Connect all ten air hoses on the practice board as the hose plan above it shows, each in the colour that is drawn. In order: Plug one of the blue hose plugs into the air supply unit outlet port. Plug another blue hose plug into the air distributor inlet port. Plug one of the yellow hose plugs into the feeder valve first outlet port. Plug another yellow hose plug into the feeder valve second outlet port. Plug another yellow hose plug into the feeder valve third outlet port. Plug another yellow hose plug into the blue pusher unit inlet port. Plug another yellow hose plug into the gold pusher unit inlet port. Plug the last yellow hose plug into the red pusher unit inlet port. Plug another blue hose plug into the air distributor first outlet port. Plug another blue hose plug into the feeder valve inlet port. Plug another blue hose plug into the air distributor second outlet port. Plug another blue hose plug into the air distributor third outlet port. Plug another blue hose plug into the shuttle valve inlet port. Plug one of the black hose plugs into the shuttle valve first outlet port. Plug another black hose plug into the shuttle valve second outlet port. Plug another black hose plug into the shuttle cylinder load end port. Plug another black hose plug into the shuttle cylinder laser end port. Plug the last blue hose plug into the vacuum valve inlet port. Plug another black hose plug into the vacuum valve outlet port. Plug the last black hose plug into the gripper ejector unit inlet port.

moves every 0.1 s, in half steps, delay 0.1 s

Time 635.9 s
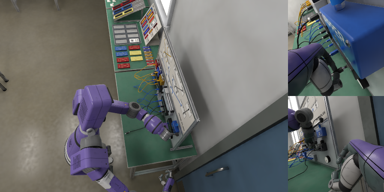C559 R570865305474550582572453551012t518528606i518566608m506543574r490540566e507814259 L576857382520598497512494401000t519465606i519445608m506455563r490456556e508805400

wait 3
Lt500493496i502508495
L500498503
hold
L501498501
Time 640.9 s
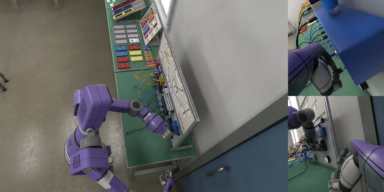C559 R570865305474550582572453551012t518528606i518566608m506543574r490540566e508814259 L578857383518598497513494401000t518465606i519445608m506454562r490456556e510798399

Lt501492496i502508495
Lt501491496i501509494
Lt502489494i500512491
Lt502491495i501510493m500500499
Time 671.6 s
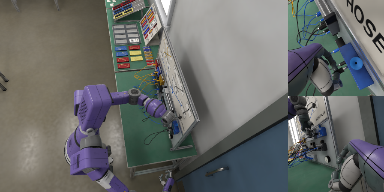C559 R570865305474550582572453551012t518528606i518566608m506543574r490540566e507814259 L578832377526584453517448417000t519465607i520445608m507455563r490457555e509790419

L504498501
hold
Lt501488494i501511493
Lt501486493i501512492
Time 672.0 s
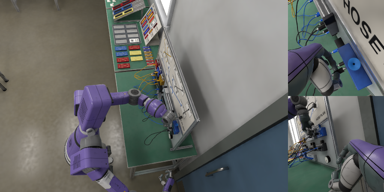C559 R570865305474550582572453551012t518528606i518566608m506543574r490540566e507814259 L578832377526584453517448417000t519465607i520445608m507455563r490457555e509790419

Lt502487492
Lt501490495i501509495
hold
Lt502489494i502509494
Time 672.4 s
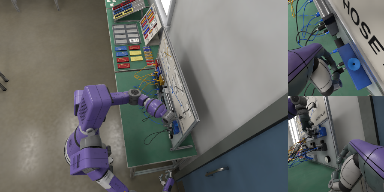C559 R570865305474550582572453551012t518528606i518566608m506543574r490540566e507814259 L578832377526584453517448417000t518465607i519445608m507455563r490457555e509790419

L500502500t502490495
hold
Li502509495
L500502500
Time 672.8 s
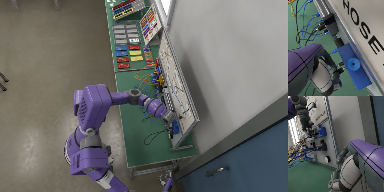C559 R570865305474550582572453551012t518528606i518566608m506543574r490540566e507814259 L578832377526584453517448416000t518465607i519445608m507455563r490457555e509790419

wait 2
Lt501490494i501510493
hold
L503500500
L504500501t501489494i501511493
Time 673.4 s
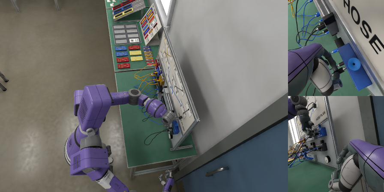C559 R570865305474550582572453551012t518528606i518566608m506543574r490540566e507814259 L578832377526584453517448417000t519465607i520445608m507455563r490457555e509790419

L509500502500500497500t502486492i502513491
L511500502t502484490i502515489
L511500502501500496500t503481488i503517487
L513500501t504479486i505519486
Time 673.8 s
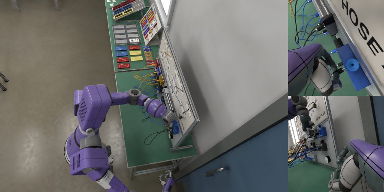C559 R569865305474550582572453551012t518528606i518566608m506543574r490540566e507814259 L579832377527584453517448416000t518465607i519445608m507455563r490457555e509790419

L514500502501500496500t504477485i505520484
L517500502t504476484i505521483
L520502502500500497500
L520500502501500496500
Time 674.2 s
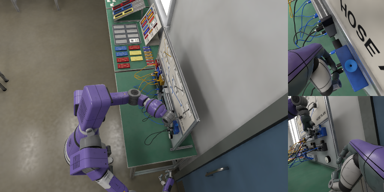C559 R569865305474550582572453551012t518528606i518566608m506543574r490540566e507814259 L580832377529584453515448416000t517464607i519445608m507455563r490457555e509790418

L518500501
L518500501500500497500
hold
hold
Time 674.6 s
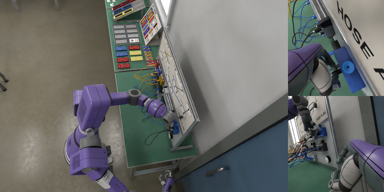C559 R569865305474550582572453552012t518528606i518566608m506543574r490540566e507814259 L582832377531583454515448416000t515464607i519445608m507455563r490457555e509790418

hold
hold
hold
L510502498
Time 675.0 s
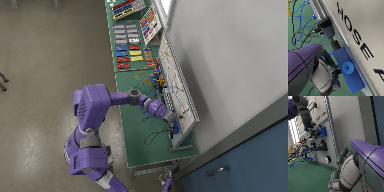C559 R569865305474550582572453551012t518528606i518566608m506543574r490540566e507814259 L582832377531583454515448416000t515464607i519445608m507455563r490457555e509790418

L507502498
L503502497
L498504496
L494504495
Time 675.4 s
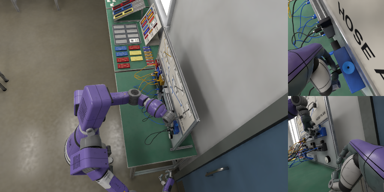C559 R570865305474550582572453551012t518528606i518566608m506543574r490540566e508814259 L582832377532583454514448416000t515464607i519445608m507455563r490457555e509790419

L493502493
L493502493
hold
hold
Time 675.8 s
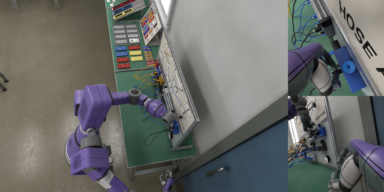C559 R570865305474550582572453552012t518528606i518566608m506543574r490540566e508814259 L581832377532583454514448416000t517464607i519445608m507455563r490457555e509791419

hold
hold
L496502496
L497500494t503482488i504517488
Lt501493497i501506497
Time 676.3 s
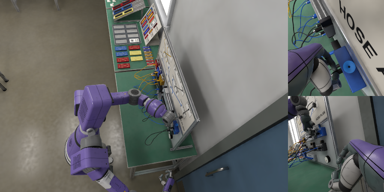C559 R570865305474550582572453552012t518528606i518566608m506543574r490540566e507814259 L581832377531583454514448416000t517464607i519445608m507455563r490457555e509790419

Lt500501500i500499500
L497502494
L498502496t500502500i500498500
Lt500503500i500498500
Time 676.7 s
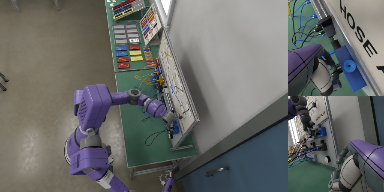C559 R570865305474550582572453551012t518528606i518566608m506543574r490540566e507814259 L581832377531583454514448416002t517466607i519443608m507455563r490457555e509790419

Lt500507501i499493500m500500502r500501502
Lt500506500i499492500m500501506r500501505
Lt500502499m500502507r500501505
Li499498499m500501507r500501505
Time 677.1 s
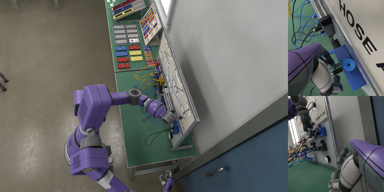C559 R570865305474550582572453551012t518528606i518566608m506543574r490540566e507814259 L581832377531583454514448416011t517472607i518435608m507457568r490458560e509791419

Li500501500m500500505r500501505
Li500501500m500499504r500501504
Lt500499500r500501503
hold
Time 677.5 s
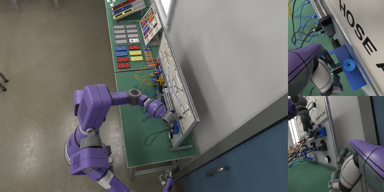C559 R570865305474550582572453551012t518528606i518566608m506543574r490540566e507814259 L581832377531583454514448416010t517471606i518436608m507456573r490459565e509791419

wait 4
L500498500
hold
hold
hold
R491498498t500499500 L483490504500502500500
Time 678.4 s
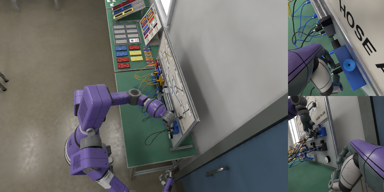C559 R570865305474550582572453551012t518528606i518566608m506543574r490540566e507814259 L581832377531583454514448416009t517470606i518436608m507456574r490460566e509790419

R480496495t499497500i499503500 L462480506500506500500
R467496492t499494501i499505500 L439474504499514499500e480500552
R461496489t500498500i500502500 L425474496499522499500t500502501i500498500
R460494488t499494500i499506500 L420478492500530500500
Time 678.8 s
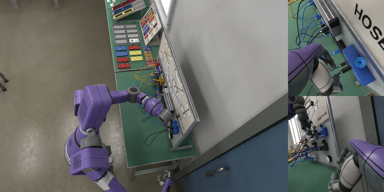C559 R566865304473550582572453552016t517525606i517569608m506543574r490540566e504812253 L574828377529583452509447415009t517470606i518436608m507456574r490460566e506791426

R457496488t500498500i500503500 L422484488500534500500t500503500i499498500
R458492489t499493501i499507500 L433490487500536500500t500508500i499493499
R457492491t500498500i500502500 L443494488500536503500t500502500i500498500e484490532
R458492489t499493503i499506503 L450498489500534503500t499506500i499494500
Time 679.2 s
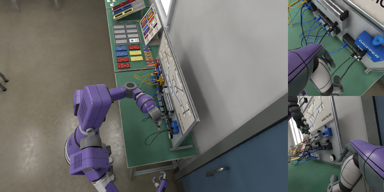C559 R556863301474550582572453551026t516519607i516576608m506543574r490540566e495807243 L555824374517582446486448416018t517476607i517430608m507456574r490460566e500791437

R457494488t500497502i500502500 L451498488500534503500t500503500i500497500
R458496489t499493506i499506506 L450500487500534503500t498508501i499492500e487488523
R459498492i499504505 L447502487500534503500t500502500i500498500e487476526
R459496492t499494509i499509512 L449504488500536503500t499506502i499495502
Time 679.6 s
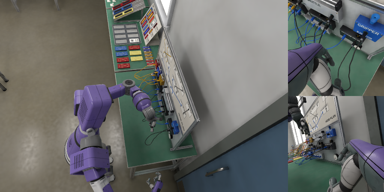C559 R546862299474550582572453551035t516512612i515581613m506543574r490540566e489803237 L544824371502583444466448422027t516482607i516424608m507456574r490460566e497788442

R458494489i500503507 L450504489500534503500t500502501i500498500
R458492489t500496507i500505508 L450502487500534503500t499507507i499493507
R460492490i500501501 L450500487500534503500i499496505
R470496491t499494505i500506503 L461502492499524501500t499507509i499492511
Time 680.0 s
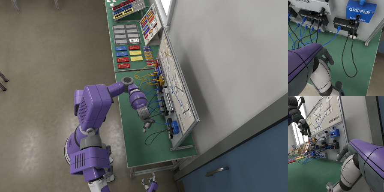C559 R538861297474550582572453551044t515507620i515588623m506543574r490540566e485800233 L533825369488583445449447432033t516486610i516420611m507456574r490460566e495789444

R481498494t500489503i501510502 L476504497499516501500t500509510i500490511
R491500498t500485500i501511501 L490502499t501514509i500486509
Rt501488498i501510498 Lt500515504i501489503
Lt501512500i500489499
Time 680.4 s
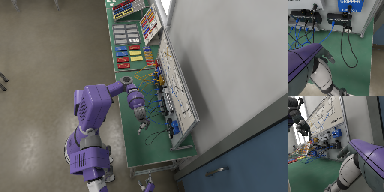C559 R534860296474550582572453551061t515495624i515600626m506543574r490540566e482797231 L527825368480583447441447439053t515498623i515405625m507456574r490460566e494789446

Ri500506498 Lt499508499
Li500496499
hold
Lt500501500
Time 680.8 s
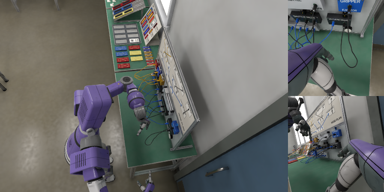C559 R534860296474550582572453551070t516488623i516604624m506543574r490540566e482797231 L527825368480582447441447439071t515512623i515394624m507456574r490460566e494789446

hold
hold
hold
Rt499500500
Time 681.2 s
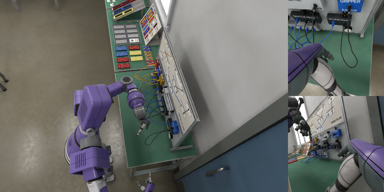C559 R534860296474550582572453551070t516488623i516604624m506543574r490540566e482797231 L527825368480582447441447439072t515512623i515394624m507456574r490460566e494789446

hold
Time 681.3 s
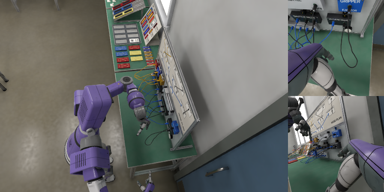C559 R534860296474550582572453551070t516488623i516604624m506543574r490540566e482797231 L527825368480582447441447439072t515512623i515394624m507456574r490460566e494789446

hold
hold
hold
hold
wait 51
done
